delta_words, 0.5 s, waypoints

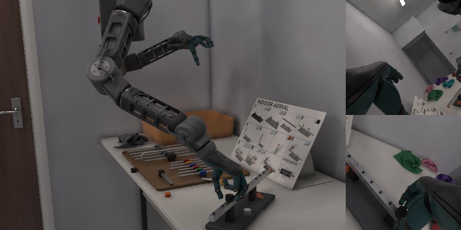R 146 482 1178, 1 100 -1, 96 -1 -27, 33, tips 15 22 125, 24 70 126, 6 70 126, -10 40 66. L 130 120 1973, 34 71 -61, -34 70 62, 96, tips 15 12 123, 21 -106 124, 4 -106 125, -13 -107 122. Base. Camera 579, -1 20 98, 100 4 0

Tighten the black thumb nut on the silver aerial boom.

R up 1 cw 6 close 28t500508500i500491500m500490500r500500500 L right 0 B500500500
